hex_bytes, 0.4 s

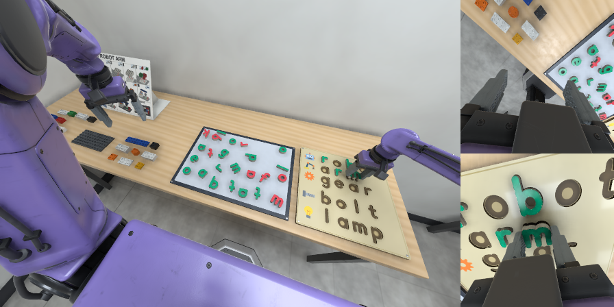R 528 574 310, 0 100 0, 95 0 -31, 44. L -337 335 382, 0 100 0, 96 0 28, 94. Base. Camera 604, 0 81 59, 100 0 0

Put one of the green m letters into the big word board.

8018058208008008009E8800800800800800800000800800800
